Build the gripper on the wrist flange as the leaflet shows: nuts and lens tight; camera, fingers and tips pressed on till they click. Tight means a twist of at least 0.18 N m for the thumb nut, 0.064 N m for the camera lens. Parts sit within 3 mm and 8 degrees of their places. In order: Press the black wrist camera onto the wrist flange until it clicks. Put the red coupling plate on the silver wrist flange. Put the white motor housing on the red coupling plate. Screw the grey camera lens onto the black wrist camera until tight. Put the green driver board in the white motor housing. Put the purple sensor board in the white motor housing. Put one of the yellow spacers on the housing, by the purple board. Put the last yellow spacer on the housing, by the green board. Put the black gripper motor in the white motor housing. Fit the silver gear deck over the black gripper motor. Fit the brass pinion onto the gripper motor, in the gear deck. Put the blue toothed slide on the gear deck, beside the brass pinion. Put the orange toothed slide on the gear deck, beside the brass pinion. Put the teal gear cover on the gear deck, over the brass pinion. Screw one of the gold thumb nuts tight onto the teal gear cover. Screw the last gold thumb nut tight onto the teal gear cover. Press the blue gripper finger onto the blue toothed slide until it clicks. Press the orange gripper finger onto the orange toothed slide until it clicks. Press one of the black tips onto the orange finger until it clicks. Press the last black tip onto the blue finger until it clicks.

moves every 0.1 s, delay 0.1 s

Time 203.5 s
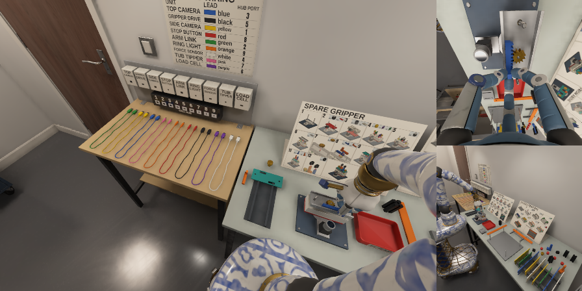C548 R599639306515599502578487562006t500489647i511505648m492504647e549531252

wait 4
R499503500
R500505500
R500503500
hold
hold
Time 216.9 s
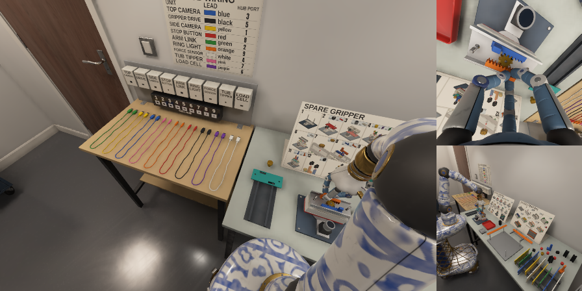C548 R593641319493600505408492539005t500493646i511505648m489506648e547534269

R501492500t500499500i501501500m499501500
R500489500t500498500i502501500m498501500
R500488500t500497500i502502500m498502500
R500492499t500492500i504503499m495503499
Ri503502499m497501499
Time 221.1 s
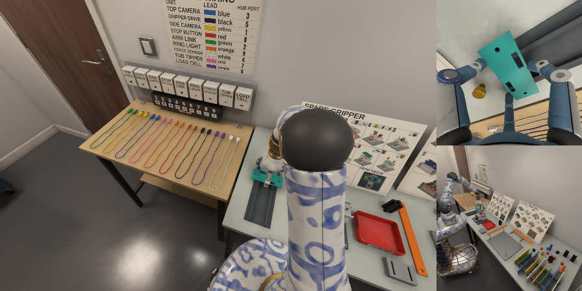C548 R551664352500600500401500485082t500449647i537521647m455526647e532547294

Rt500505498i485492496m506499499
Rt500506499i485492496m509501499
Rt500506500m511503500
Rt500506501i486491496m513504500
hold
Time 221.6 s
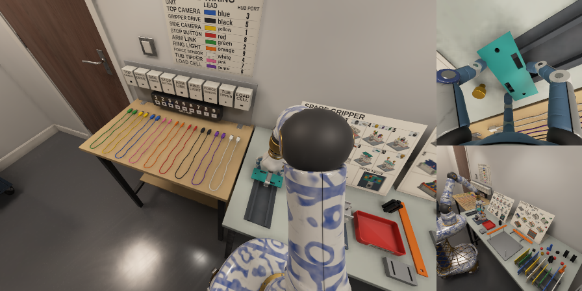C548 R551664352500600500401500485080t500450646i535521647m454524646e532547294

R500499499
R501494499
R503488498
R507478494
R511469490e503486479
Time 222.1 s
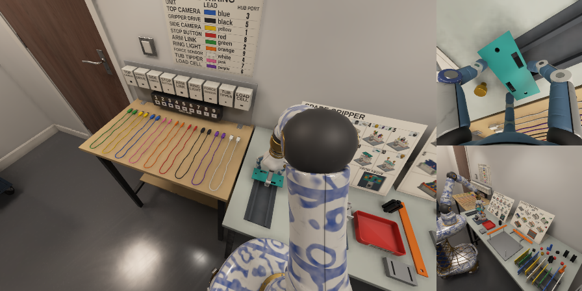C548 R552661351500600500401500485079t500450647i537521647m457526647e533545292

R516462486
R519459483
R525461479499499500500
R529467476
R533477473
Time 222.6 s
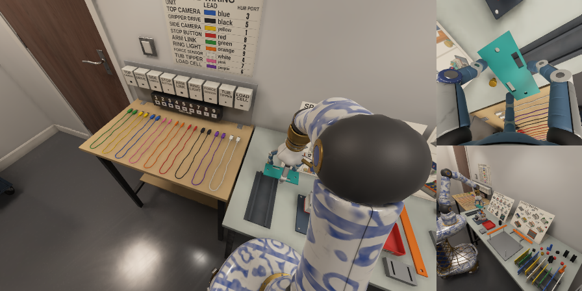C548 R561642343500600501401500484079t500450647i537521647m457527647e538537277

R537485469498499500500
R538492468
R538497468
R539500467499499499500
R538502468
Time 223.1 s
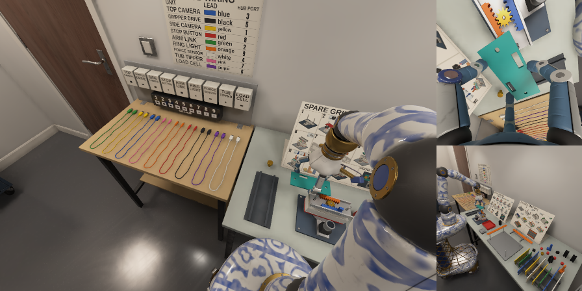C548 R580634327499600500401499483079t500450647i537521647m457527647e545533265

R532506473
R524510480
R513507489
R504502496
hold
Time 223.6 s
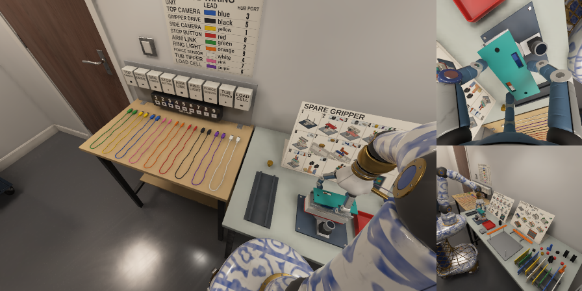C548 R595637314500600499402500482079t500450647i537521647m457527647e548533263

hold
hold
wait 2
R502501502500502500500
R503502504500503499500
R502503503500503499500
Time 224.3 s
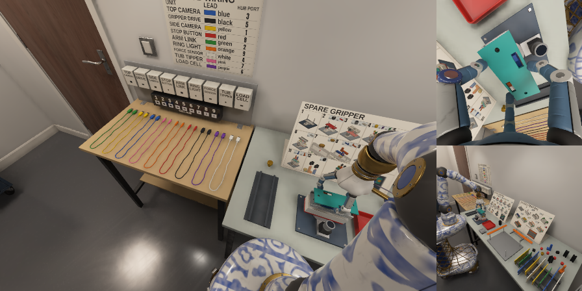C548 R596638314500600499401500483079t500450647i537521647m457527647e548533264

R500503501
R500503499
R500504500
R500503500
R500502500
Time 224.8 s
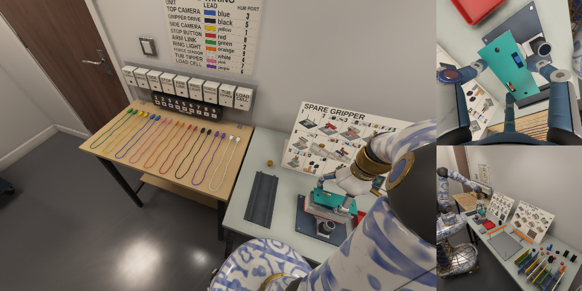C548 R596640315501600499401501486079t500450647i537521647m457527647e548533266

hold
hold
hold
R500502500
R500505500
R500507500
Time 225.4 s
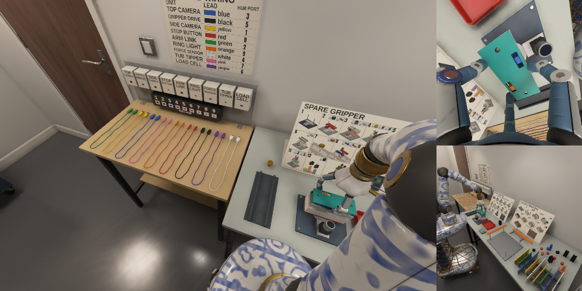C548 R596640315501600499401501486079t500450647i537521647m457527647e548533266

R500506500
R500504500
hold
hold
R501501499e497501502
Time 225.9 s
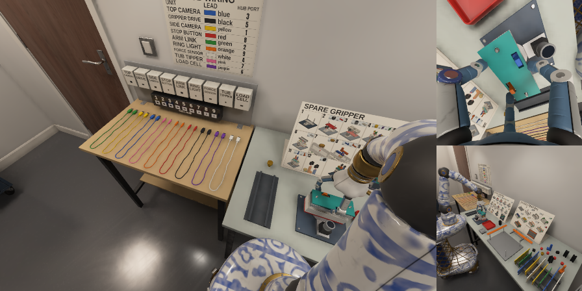C548 R596643315501600499401501486079t500450647i537521647m457527646e548534268

hold
R499500501
R498499502
R500500501
R502500500
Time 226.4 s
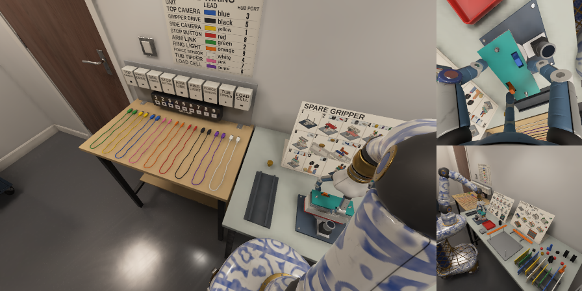C548 R596643315501600499401501486079t500450647i538521647m457527647e548534268

R501499500
R498499500
R499500500
R502500499
R500500499
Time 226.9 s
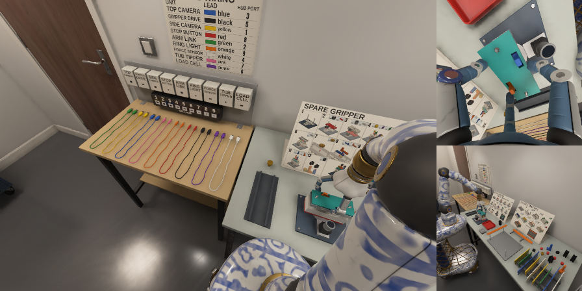C548 R596643315501600499401501486079t500451647i538521647m457527647e548534268

R497500500
R499500500
hold
R501499500
hold
hold
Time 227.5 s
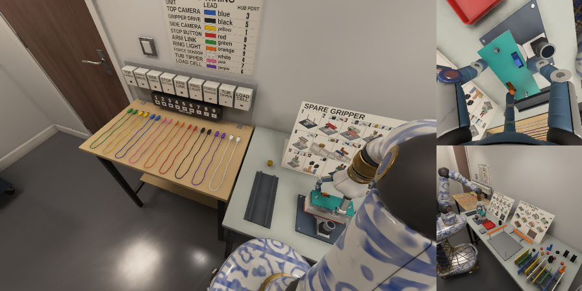C548 R596643315501600499401501486079t500450647i538521647m458527647e548534268

R500500500
hold
hold
R500502500
R500503500
R500502500
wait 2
R500502500t500499500i497499500m499499500
Rt500499500i499500500m500500501
Ri501500500m500501500
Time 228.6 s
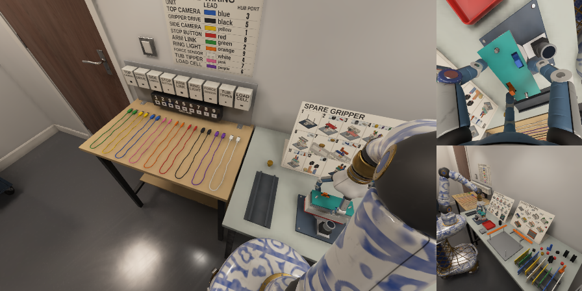C548 R596643315501600499401501486081t500450647i538521647m457526647e548534269

Rt500499500i501500500m499502500
Rt500498500i501501500
R500500500t500497500i502501500m498502500
Rt500492500i510507500m493504500
hold
Rt500497500m496501500
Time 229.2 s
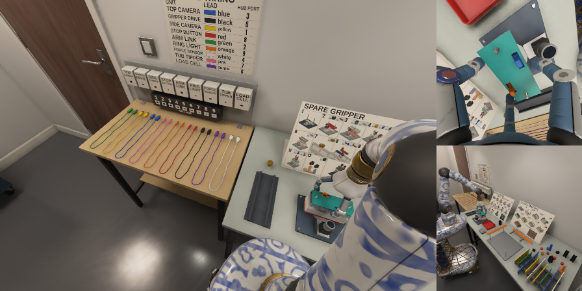C548 R596644315501600499401501486094t500443647i545526647m452529647e548534269

Rt500501500m500499500
R500497500m501498500
R500491500
R500484500
R500478500
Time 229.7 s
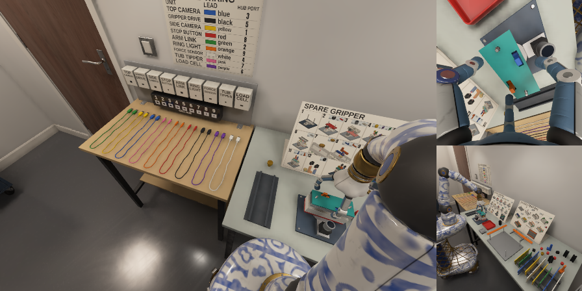C548 R596641315501600499401501486099t500443647i549529647m450529647e548534267

R500481500
R501491499
R500498500
hold
R500500500
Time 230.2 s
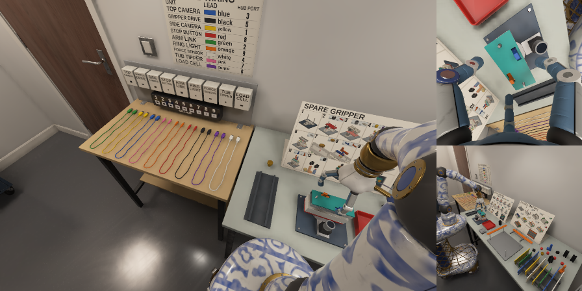C548 R596635315501600499401501486099t500443647i550529647m450529647e548532263

R495497507t500505500i496498500m504498500
R486491519t500510500i492495500m509495500
R477489531t500510500i491494500m510494500
R472493539t500507500i491494500m510494500
R469499543501500501500t500508500i490494500m510494500
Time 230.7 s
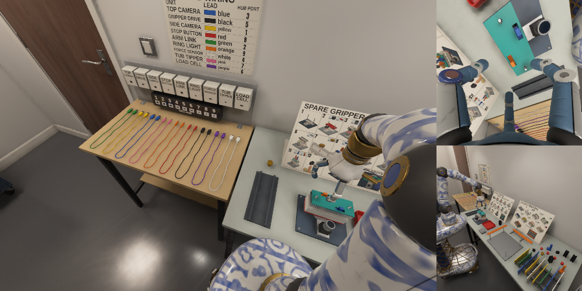C548 R589632325502600499401501486079t500453647i542524647m459524647e546533265

R468503544501501501500t500511500i489494500m511494500
R469508543t500512500i489494500m511494500e486511531
R469515542t500513500i489494500m510494500e485514533
R470521541t500506500i494497500m505497500e486516533
R473526539502501501500t500505499i496498499m504498499e488518533
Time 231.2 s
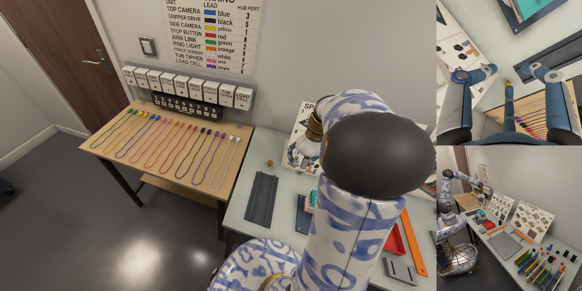C548 R572636348501600498401501487045t500469647i526515647m474515647e540538280

R474529537t500505499i494496498m506497498e488520532
R474531536t500502500i499499500m501499500
R477530532t500503499i496498499m503498499
R482530526t500499500i501501500m498501500
R488522516m499501500
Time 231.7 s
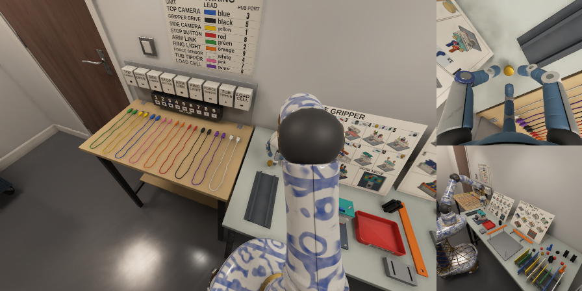C548 R558652367500600499401500488035t500474646i522512646m478512646e534550298

R496510507m498501501
R500502501
hold
hold
hold
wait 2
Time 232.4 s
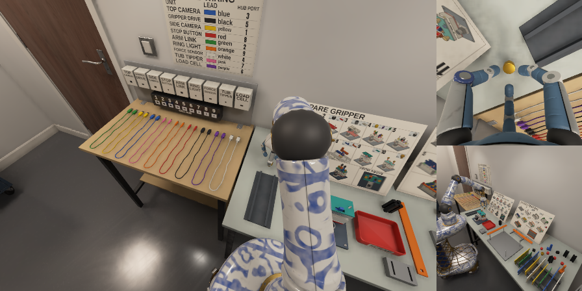C548 R556657370500600500401500488038t500473646i523513646m476514647e532554303

R502507498500501500500
R504513496
R503514497
R501511498
hold
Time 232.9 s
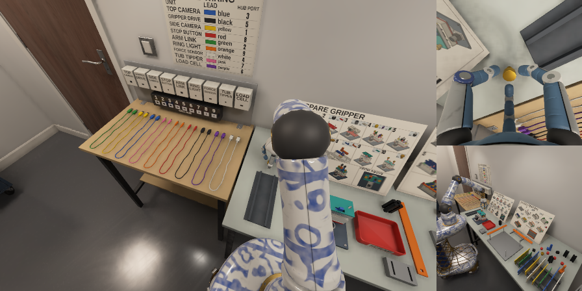C548 R557662369500600500401500489038t500473646i523513646m476514647e533555304

R500501500
R500500500
hold
Rt500502500i498499500m503499500
Rt500508500i494496500m507496500
Rt500511500i490494500m511494500
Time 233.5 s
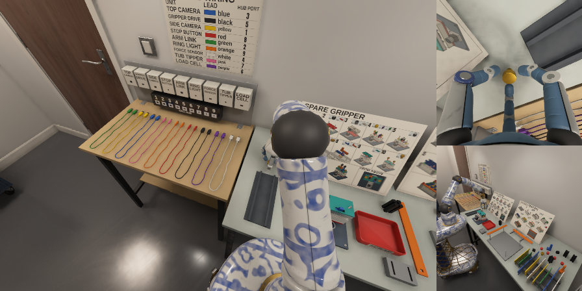C548 R557663369500600500401500489036t500474646i522513646m478513647e533555304

Rt500506500i495497500m505497499
Rt500503499i495497498m506497497
Rt500506496i491495495m510494494
hold
Rt500506497i492496496m508495496
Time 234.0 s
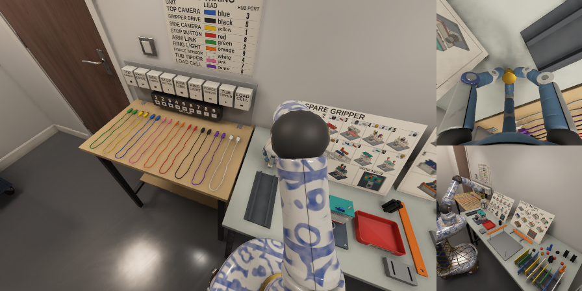C548 R557663369500600500401500489021t500481646i516509646m484509646e533555304

hold
hold
R502494498
R504487493
R508480483
R513474473e502479475
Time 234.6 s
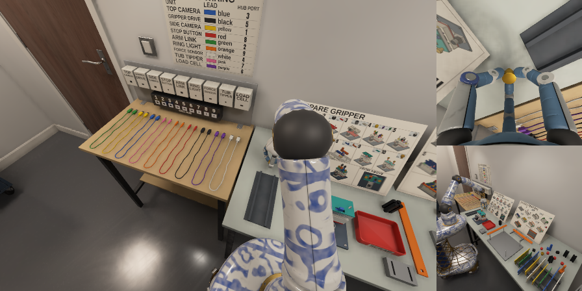C548 R558660367500600500401500489021t500481645i516509646m484509646e534554303

R517470465499499499500
R519469461t500507497i490495495m510494495
R520469459t500508496i489494494m512493494
R520470458499499499500t500509496i488494494
R521470458498499499500
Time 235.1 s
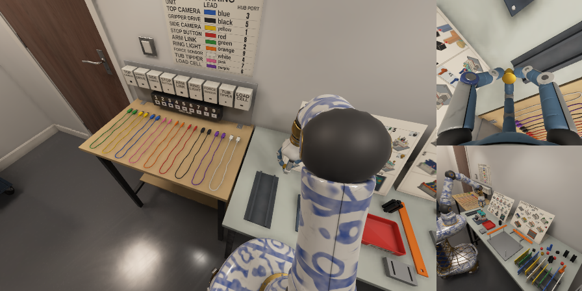C548 R567644349501600500401501488021t500481645i516508646m484509646e537540285

R521471458498499499500
R522476456498499499500i489494494
R522483455
R519496462
R515507470
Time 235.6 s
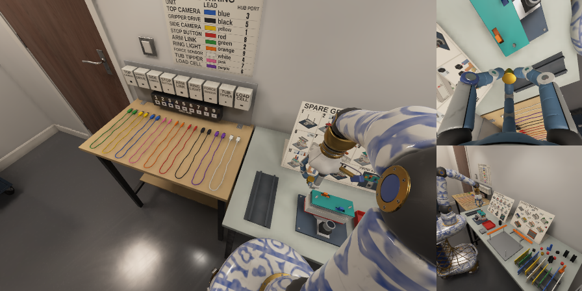C548 R578631326502600500401502486021t500482645i516509645m484509646e545532261

R509507483
hold
Rt500507497i491495495m510494495
Rt500505498i493496496m508495496
R500500500
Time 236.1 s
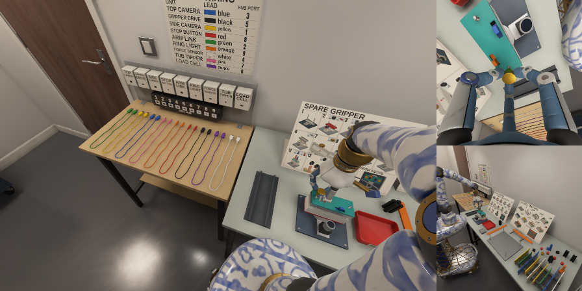C548 R582633317502600499401502486021t500482645i516508645m484509646e547531255

Ri493496497
Rm508495497
hold
hold
R501502500
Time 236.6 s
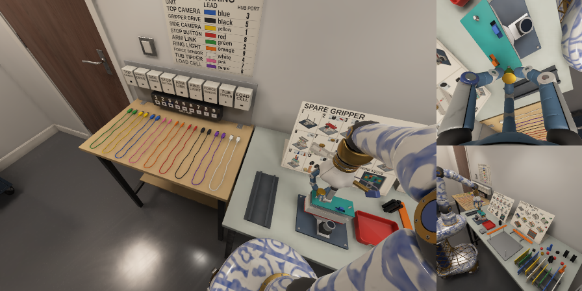C548 R582633317502600498401502486021t500481645i516509646m484509646e547531256

R501504500501500500500
R501504500
R501504500
R500505500
R500505500
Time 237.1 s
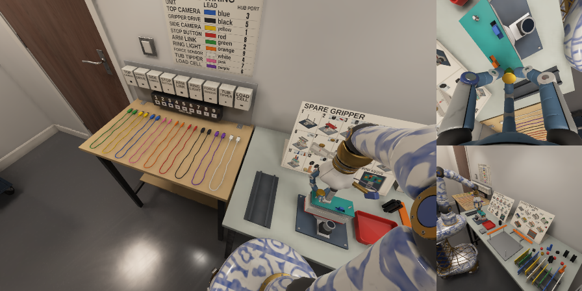C548 R583635318502600499401502486021t500481645i516509646m484509646e546531257

R499505499t500507497i491496496m509494495
Rt500508497i490496496m510494495
R499504500500499501500t500510496i489495495m511494494
Rt500508497i491496496m510495495
R501499500t500506498i493496497m508496497
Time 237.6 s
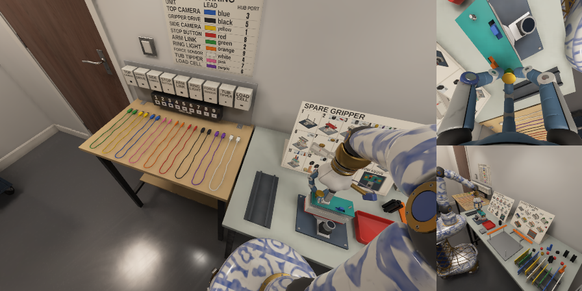C548 R583637317502600499401502485021t500481646i516509645m484509646e546531258

Rt500507497i491495496m509495496
R500499500t500508496i489494494m511493494
R500500500t500509496i488493494m512492494
R500501500500504500500
R500501500500523500500t500507497i491495495m510494495
R500501500500542500500t500505498i493496497m507495497
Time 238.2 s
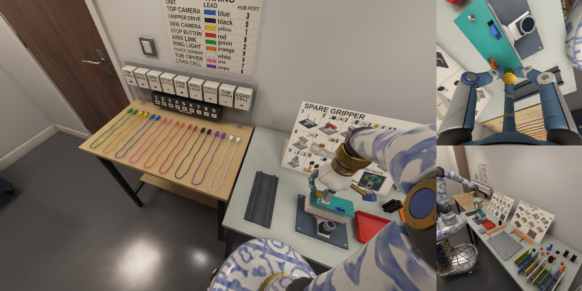C548 R583637317502600499400501492021t500482646i516508645m484509646e546531258

R500501501500551500500t500506497i491496496m508494495
R500501501500553499500t500508497i489495495m510493495
R500501500500553499500t500509496i488495494m511492494
R500501500501554500500
R501501500501553500500m510492494e496500505
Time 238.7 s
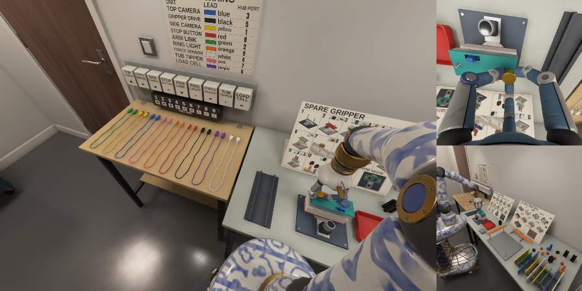C548 R583637317501600498436502577021t500481646i516508645m485509646e546532259

R501501500500553500500
R500501500500553500500
R501500500501553500500
R501500500501553500500
R500501500500553500500
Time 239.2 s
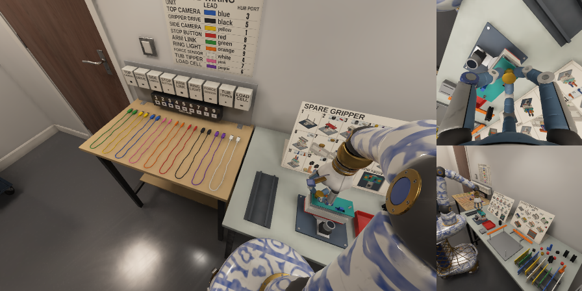C548 R583637318499600499531502595021t500481645i516508645m485509646e545532261

R500501500500553500500
R500501500501553500500
R500501500501553500500
R500501500500553500500e495500502
R500501500500553500500
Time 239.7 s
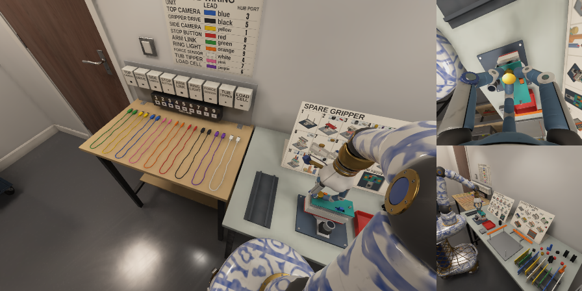C548 R583637318498600500597502525021t500481645i516508645m484509646e544532261

R500501500500553499500
R500501499500553499500
R500501500500553500500
R500501500501553500500e493501502
R500501500500553499500
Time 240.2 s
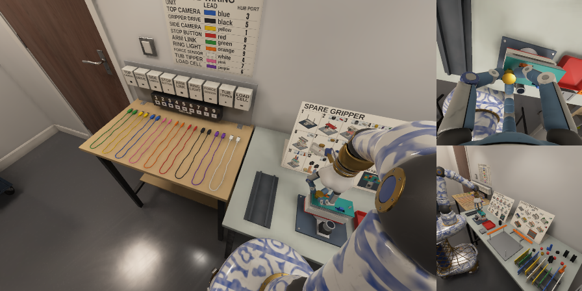C548 R583637317499600501573501432020t500482645i516508645m484509646e542532261

R500501500500553499500
R500501500500553500500
R499501500500553500500
R499501500500549500500
R499500500500531499500
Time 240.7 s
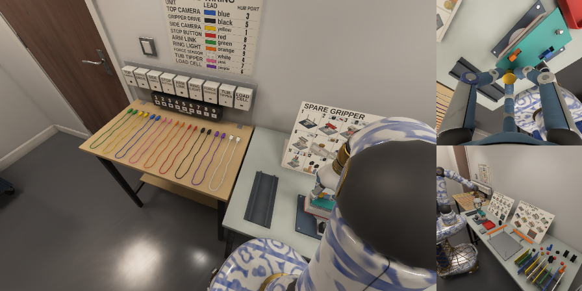C548 R583637317501600501483501401020t500482645i516508645m484509646e535533265

hold
hold
hold
R500501500t500505498i494498498m505496498
Rt500501500i499500500m501500500
Rt500499500i501500500m499500500
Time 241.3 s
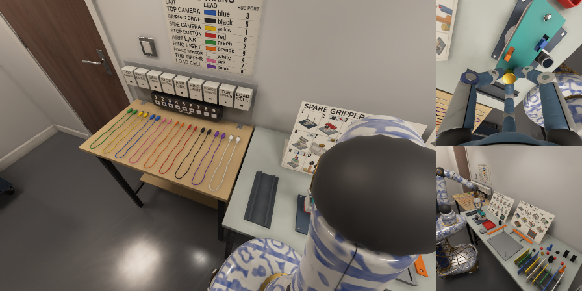C548 R583637317502600501466501406021t500482645i516508645m484509646e531534268

Rt500498500i501501500m499501500
Ri501501500m499500500
hold
R500500500500489500500
R500500500500468501500
R501499500499453501500
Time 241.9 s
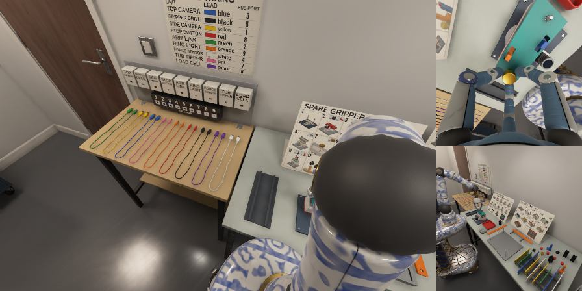C548 R583637317502600501472501404025t500479646i518510646m483510646e532534267

R501499500499448500500
R500499500500448500500
R501499500500448500500
R501499500499448500500
R500500501499448500500m499501500
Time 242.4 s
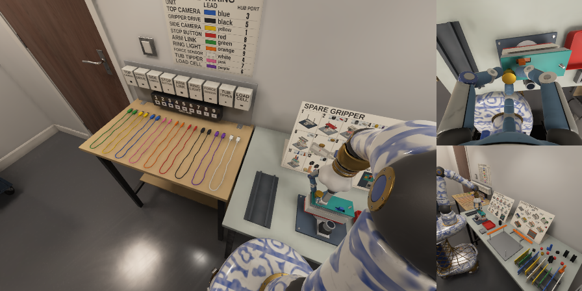C548 R583637317500600500561500421026t500479646i518510646m482510646e541532261

R500500500500448500500
R500500500500449500500
R500499500499448500500
R500499500499448500500
R500500500500448501500
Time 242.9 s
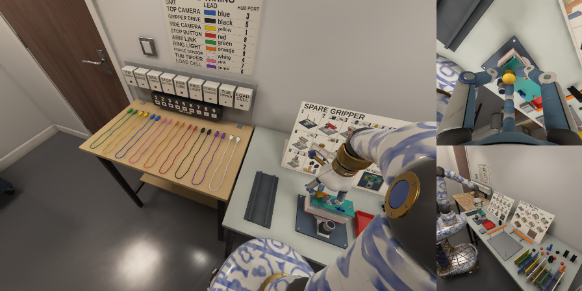C548 R583637317501600500600499507026t500479646i518510646m481511646e544532260

R500500500500448501500
R500500500499448500500
R500500500499448500500
R500500500500448500500
R500500500500448500500
